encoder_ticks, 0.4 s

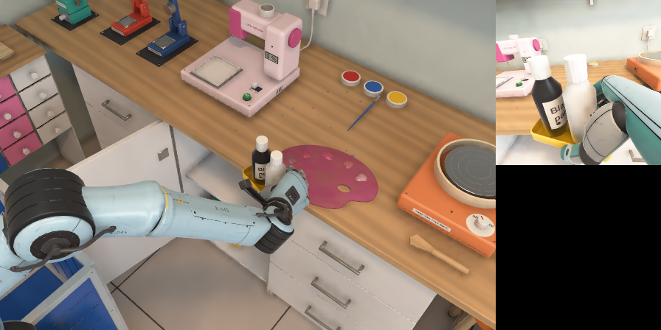R joints -62 0 47 84 -90 -43 109, 381 679 428, -63 28 -73, 24 96 17, 65, tips 17 12 148, 25 91 149, 4 98 149, -15 96 145, -33 98 130. Camera 802 67 1365, -41 50 -76, 77 63 0
1337,2044,2582,3008,1021,1554,3284,65,17,12,148,25,91,149,4,98,149,-15,96,145,-33,98,130

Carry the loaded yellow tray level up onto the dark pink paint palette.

1336,2236,2493,2824,940,1552,3399,50,18,52,140,25,75,146,5,81,146,-14,89,144,-33,97,130
